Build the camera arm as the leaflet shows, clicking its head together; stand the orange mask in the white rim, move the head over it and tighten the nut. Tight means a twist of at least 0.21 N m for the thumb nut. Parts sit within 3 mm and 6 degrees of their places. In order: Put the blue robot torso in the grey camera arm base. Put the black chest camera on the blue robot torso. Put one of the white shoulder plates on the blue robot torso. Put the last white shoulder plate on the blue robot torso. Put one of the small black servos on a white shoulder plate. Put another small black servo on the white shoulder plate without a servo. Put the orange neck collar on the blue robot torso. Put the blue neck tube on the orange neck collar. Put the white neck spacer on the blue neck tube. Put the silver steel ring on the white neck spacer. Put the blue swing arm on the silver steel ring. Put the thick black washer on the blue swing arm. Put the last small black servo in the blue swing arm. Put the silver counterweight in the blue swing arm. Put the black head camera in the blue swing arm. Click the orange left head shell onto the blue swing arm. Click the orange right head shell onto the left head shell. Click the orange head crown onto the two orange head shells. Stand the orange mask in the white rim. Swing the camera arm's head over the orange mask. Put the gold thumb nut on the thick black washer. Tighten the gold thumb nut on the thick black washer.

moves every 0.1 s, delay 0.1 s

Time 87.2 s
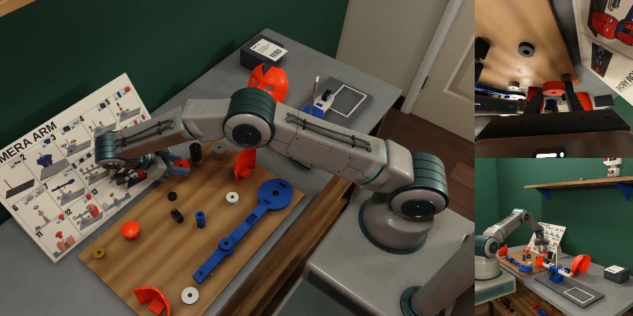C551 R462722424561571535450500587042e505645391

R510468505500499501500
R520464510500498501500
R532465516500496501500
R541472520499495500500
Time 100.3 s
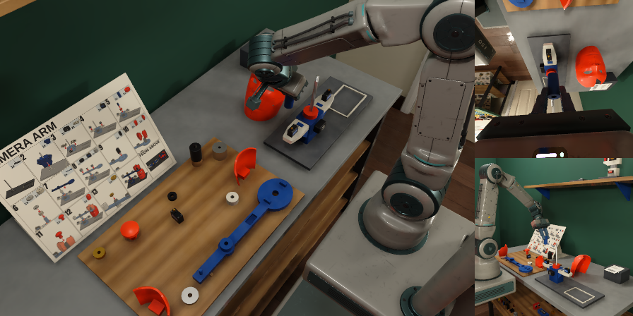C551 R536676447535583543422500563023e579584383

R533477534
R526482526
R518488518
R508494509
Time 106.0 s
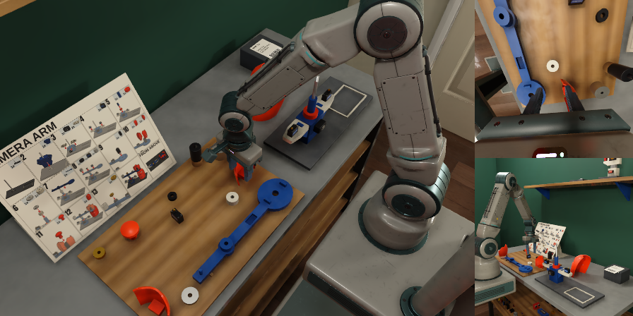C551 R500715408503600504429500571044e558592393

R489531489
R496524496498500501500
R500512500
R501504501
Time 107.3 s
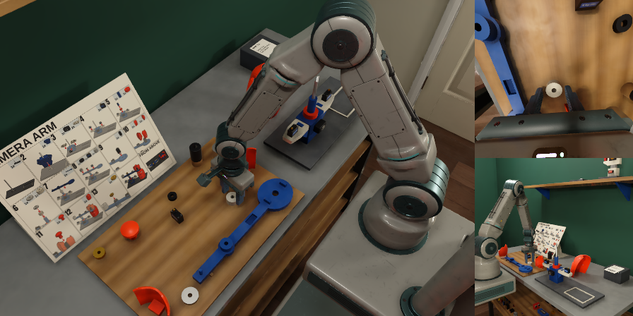C551 R496734404500600500430500571044e543601398

R500506500
hold
hold
R500500500500500500460
R500500500500500500460
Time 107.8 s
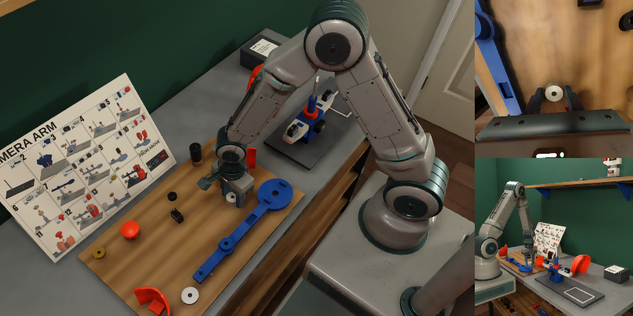C551 R496736404500600501430500571044e540602398

R500500500500500500465
hold
R500499500
R500493500
R500486500
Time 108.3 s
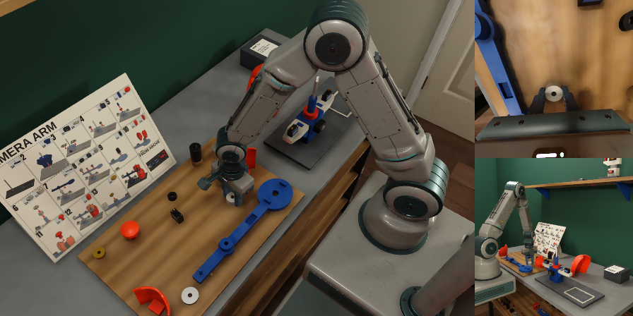C551 R496736404500600501430500571033e540602398

R500478500
R500474500
R500476500
R500482500
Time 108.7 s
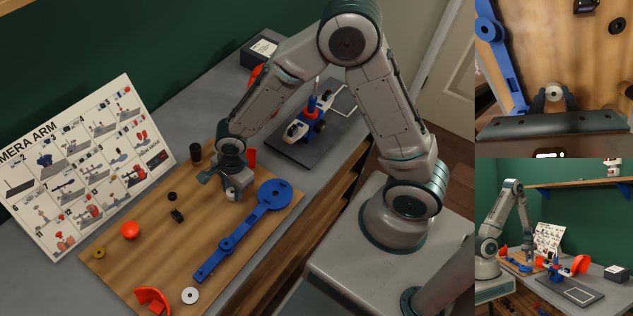C551 R496729404500600501430499571033e546598397

R500491500
hold
hold
R505494506
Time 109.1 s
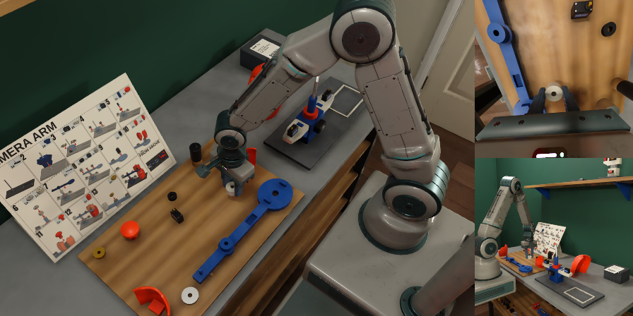C551 R496724404500600501430500571033e549596396

R511488513500501500500
R519479521500502500500
R525474526500503500500
R529469530500503500500
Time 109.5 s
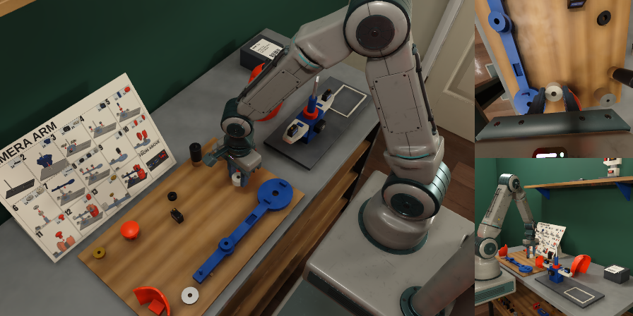C551 R501718410500600501431499572033e555594396

R531468533500503500500
R531468533500503500500
R531468533500503500500
R531468533500503499500
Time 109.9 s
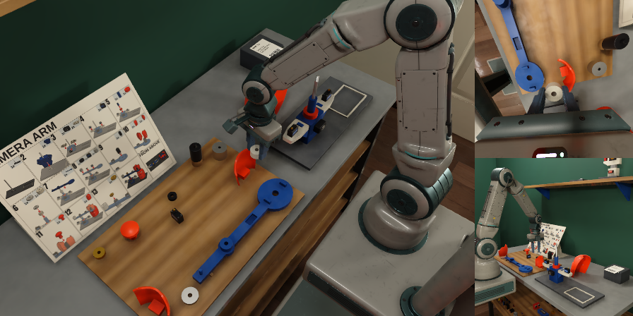C551 R514705423499600500434499575033e570588393

R531468533500503499500
R530468533
R531468533500503500500
R531467533500503500500
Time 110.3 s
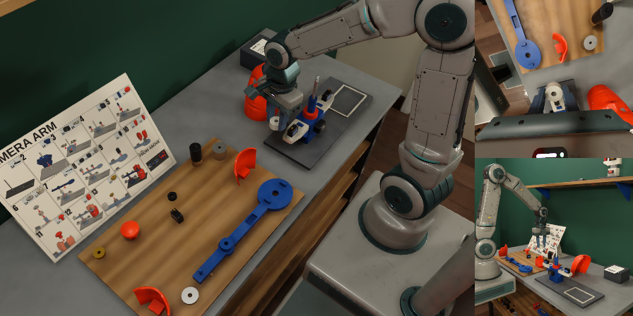C551 R526692436500600500437500577033e580585388

R531468533500503500500
R530468533500503499500
R530469533500503499500
R529470532500503499500
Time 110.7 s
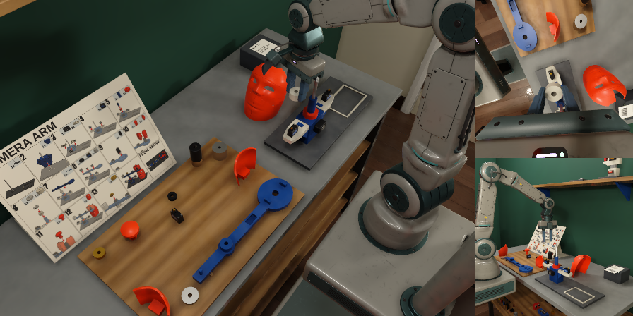C551 R539679449500600500440500580033e586584385

R527475529500502500500
R519491520500502500500
R509507510
R503510503
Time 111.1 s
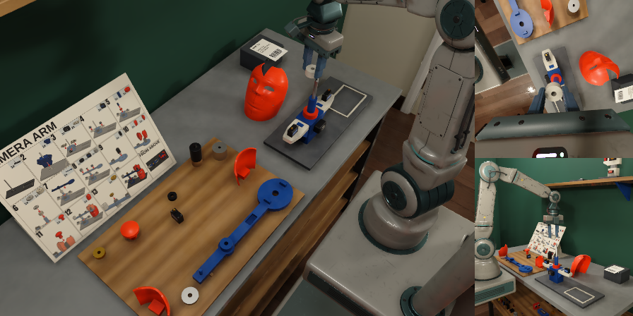C551 R549672459500600500443500582033e587584386

hold
R500500500
hold
hold
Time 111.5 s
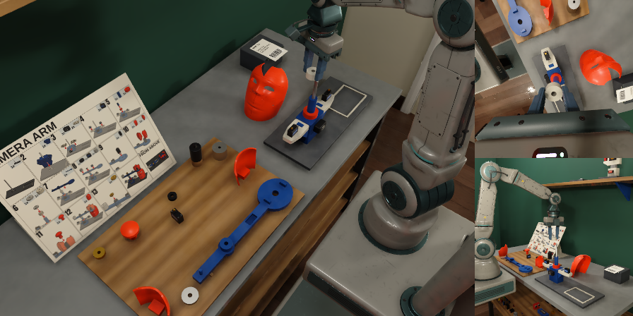C551 R549674460500600500443500582033e587584387

hold
R504501503
R507501507
R510502511
R510502511
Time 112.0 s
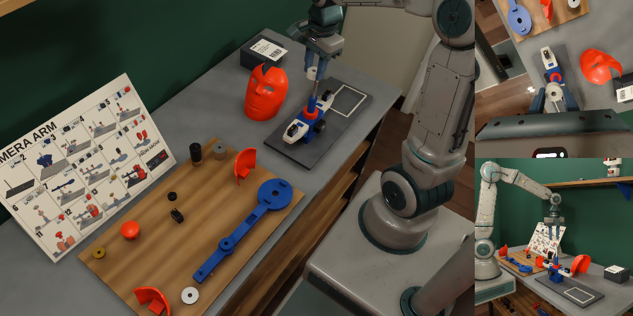C551 R550674461500600500443500582033e587584388

R509503509501500500500
R507503507
R504504504
R501506501
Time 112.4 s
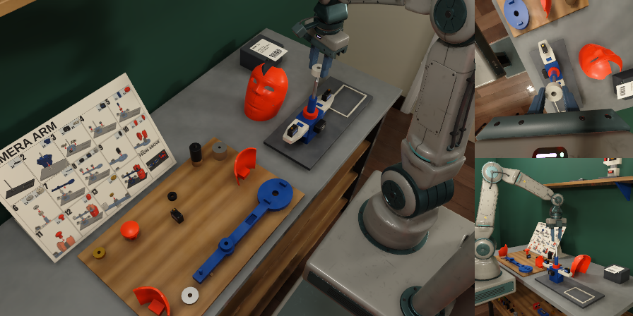C551 R554675465500600501443500582033e586584389

R500508500
R500510499
R500516500
R499522500
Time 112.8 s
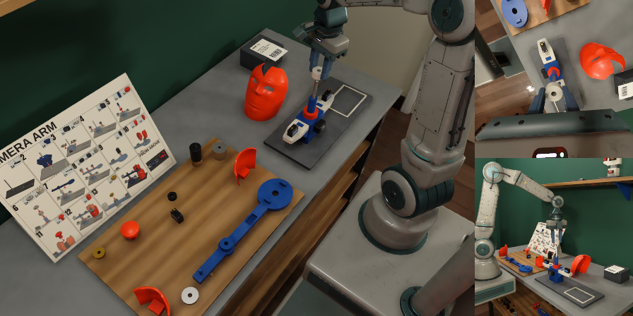C551 R554678465500600501443500582033e586584391

R500529500
R500533500
R500532500
R500526500
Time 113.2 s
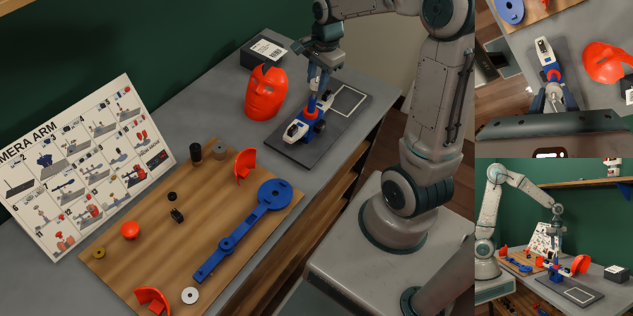C551 R554689465500600501443500582033e584586395

R500518500
R500511500
R500506499
hold
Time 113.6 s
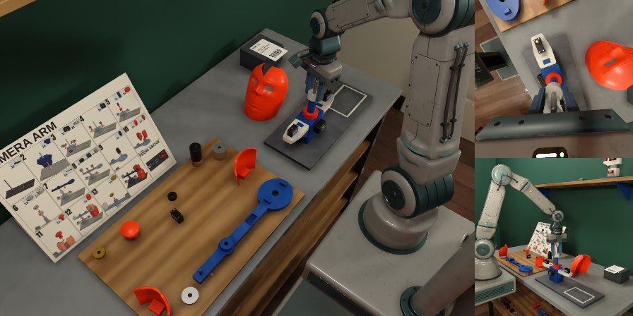C551 R554697465500600501443500582033e582587400

hold
R500501500499500500514
R500500500499500500510
hold
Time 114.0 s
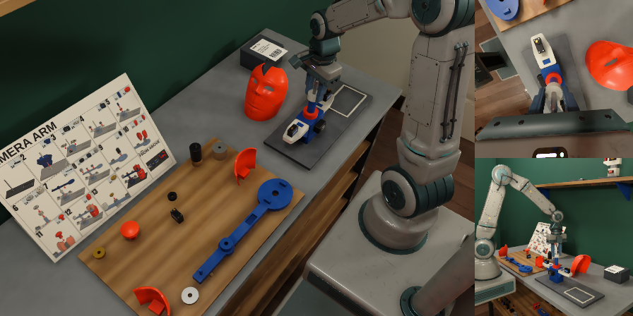C551 R554698465500600501443500582044e582587400

hold
hold
hold
hold
R500489499
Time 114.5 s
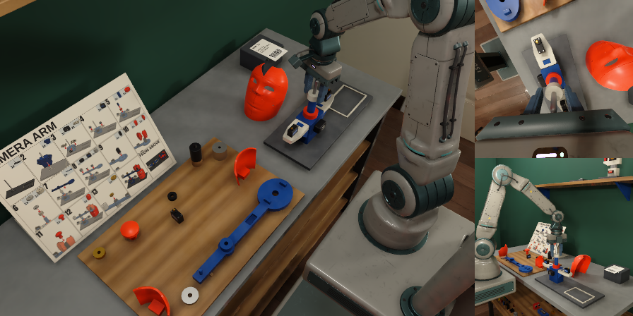C551 R554697465500600500443500582043e582587400

R498480496
R489476484
R480482470500500500507
R473494458
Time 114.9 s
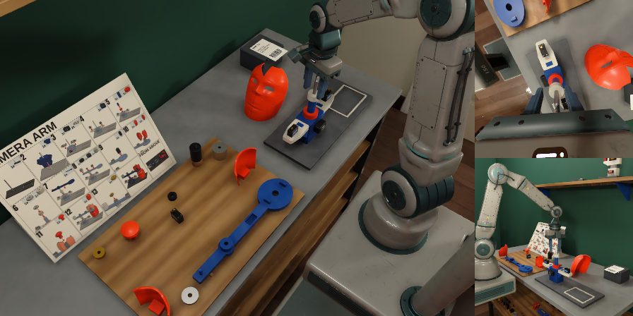C551 R551690461500600500443500582044e583586395

R470507452
R468513451500501500500
R468514451
R469513451
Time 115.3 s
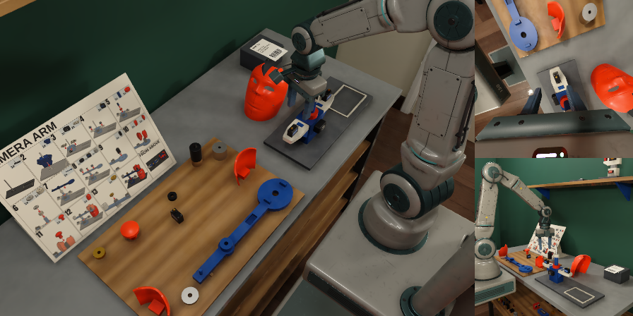C551 R539693442500600501444499583050e584584387

R469514451499500500500
R468514451
R468514451
R469513450500501500500
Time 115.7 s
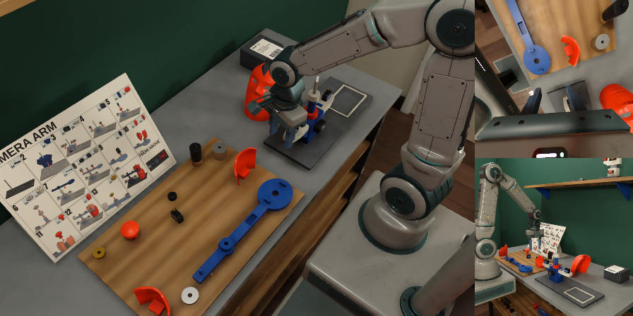C551 R526698422500600501444500583050e582584384

R468513451
R468514451
R468514451
R469514451
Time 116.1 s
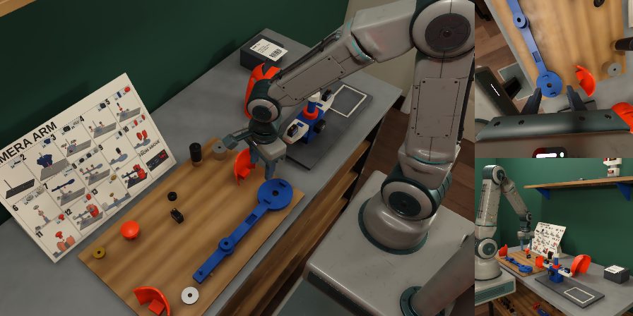C551 R513704402501600501445499583050e575585385

R469513451499501501500
R468514451
R468514451
R468514451
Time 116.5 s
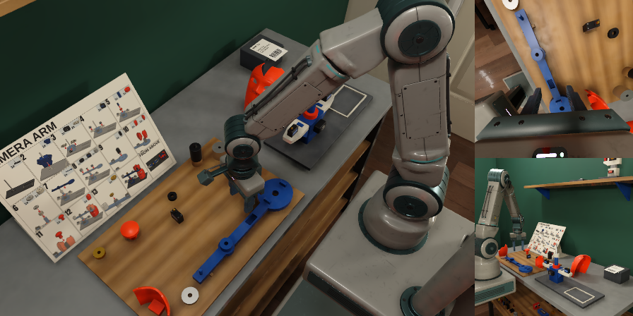C551 R500710383500600501445499584050e563588385

R468513451
R469513451499501500500
R469514451
R469514452
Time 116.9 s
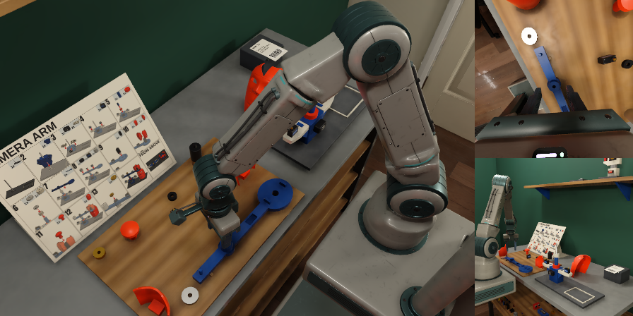C551 R486715363500600500446500584050e548594382

R468514451
R470515453
R473516458
R482518473
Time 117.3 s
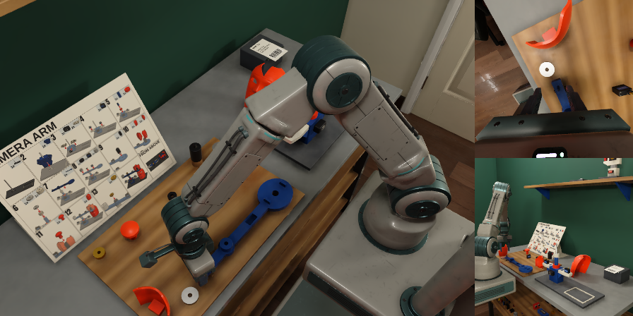C551 R474721343500600500446500584050e534603374

R492519487
R498513497
R500504500500501500500
R500500500
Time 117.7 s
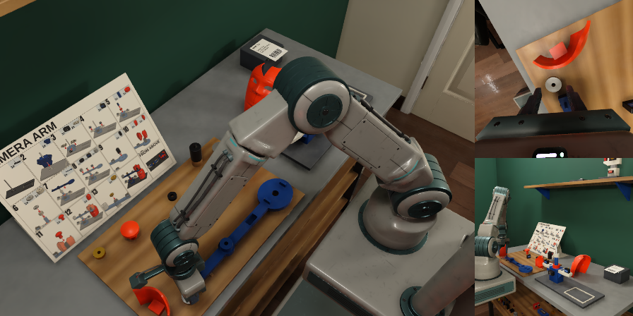C551 R470727338500600500446500584050e527609369

hold
hold
R501506500
R502513500500499501500
R502519500
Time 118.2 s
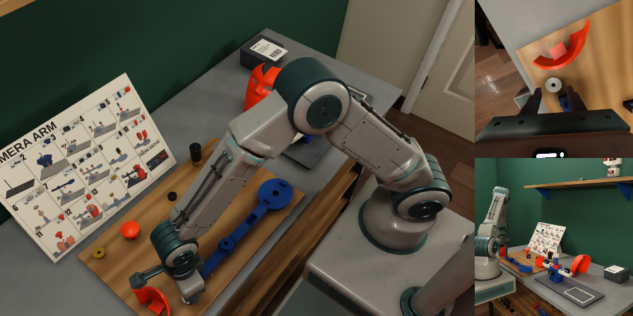C551 R470728338500600500447500585050e527610369

R501520500
R501517501
R500512500
R500505500
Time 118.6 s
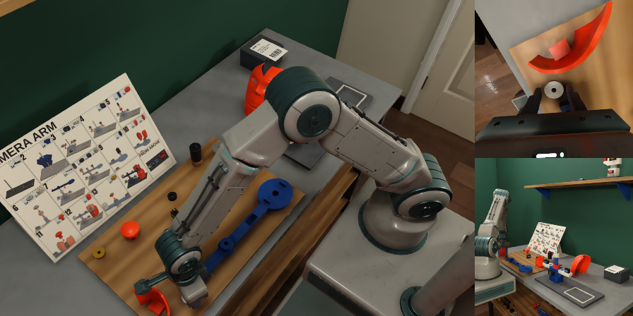C551 R471736338500600500446500584050e523613367

hold
hold
R500500500500500500460
R500500500500500500460
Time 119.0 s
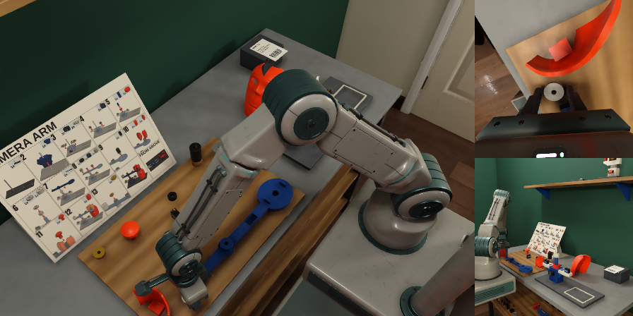C551 R471737338500600500446500584050e523614367

R500500500500500500461
hold
R500496500
R500490500
R500482500
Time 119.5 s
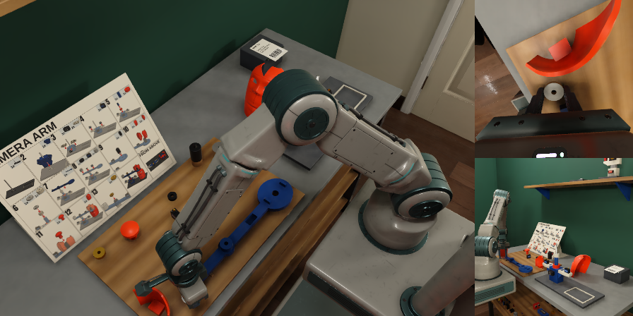C551 R471737338500600500446500584039e523614367

R500475501
R500473500
R500478500
R500487500
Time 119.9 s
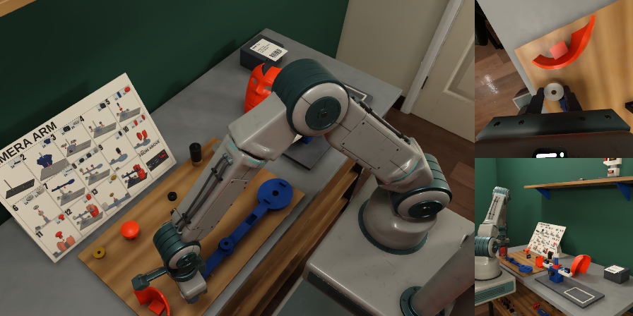C551 R471728338499600500446500584039e527609369

R500494500
hold
hold
hold
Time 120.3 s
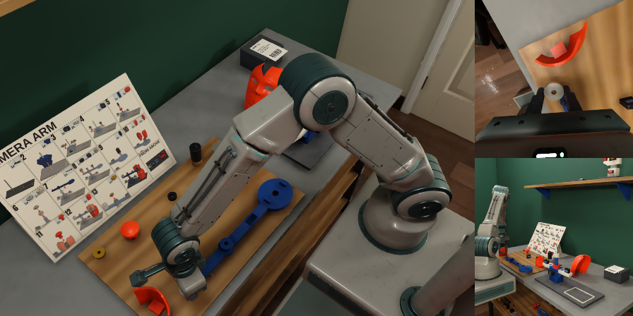C551 R471724338500600500446500584039e529608369

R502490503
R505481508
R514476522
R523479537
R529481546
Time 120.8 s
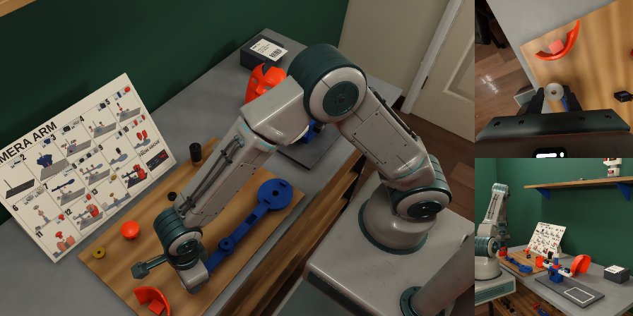C551 R473719342499600500446500584039e534604372

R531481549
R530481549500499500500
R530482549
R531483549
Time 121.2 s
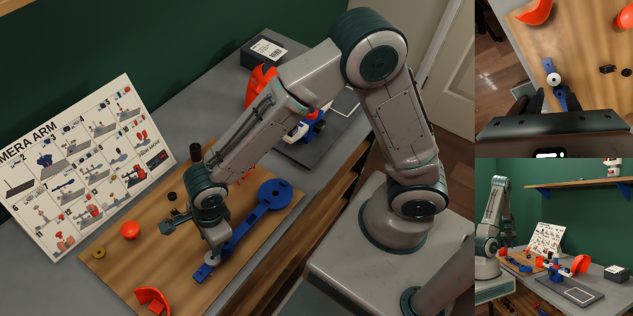C551 R485711361499600500446500584039e548594380

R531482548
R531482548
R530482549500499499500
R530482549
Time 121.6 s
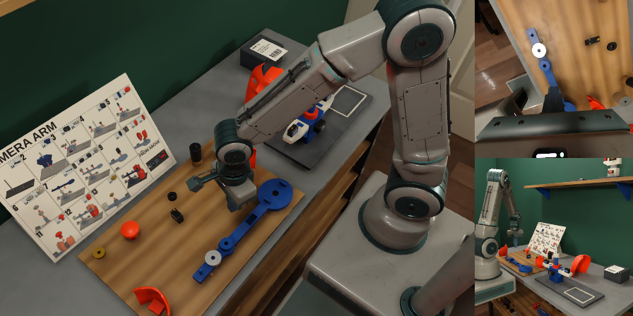C551 R498704380499600500445500584000e565587383

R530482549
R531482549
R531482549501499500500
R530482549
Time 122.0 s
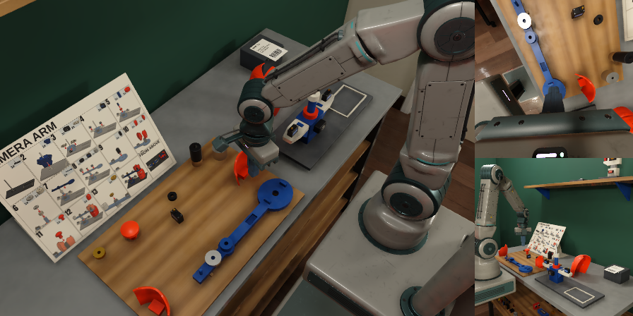C551 R510696400500600499445500583000e578584382

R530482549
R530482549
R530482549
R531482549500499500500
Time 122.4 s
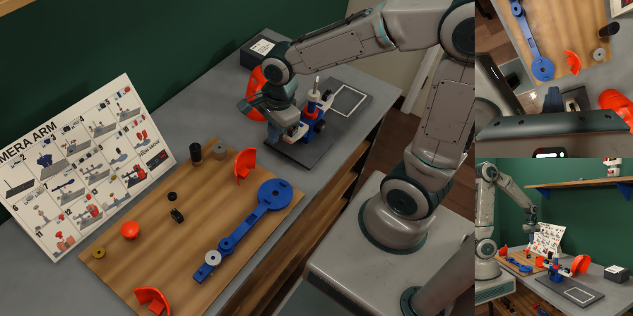C551 R523689420499600500444500583000e585583379

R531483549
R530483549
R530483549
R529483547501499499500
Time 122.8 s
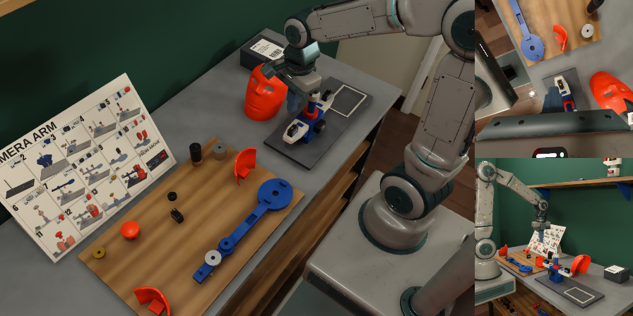C551 R536682439499600499443500582000e587583381

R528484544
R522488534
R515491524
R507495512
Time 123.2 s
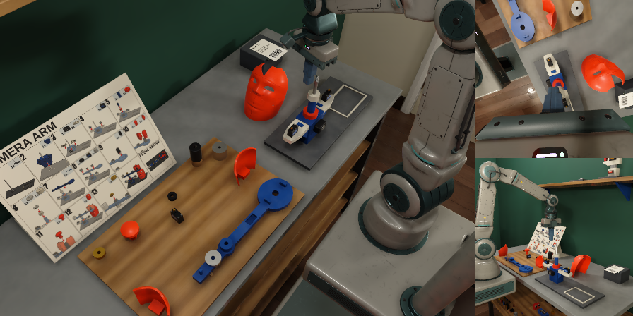C551 R547675456500600499442500582000e587584386

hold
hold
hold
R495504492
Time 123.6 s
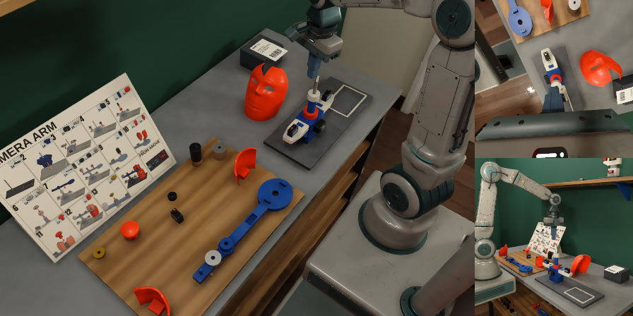C551 R549674459500600500442500582000e586584387

R489509482500499500500
R481514469500498500500
R475517461500497500540
R472520455500497500540
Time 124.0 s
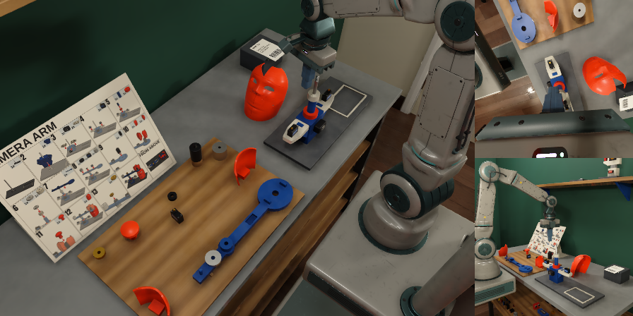C551 R543678451500600500441500581000e587583385

R471521453500497500534
R471522453500497500500
R471521453499497500500
R471521453499497500500
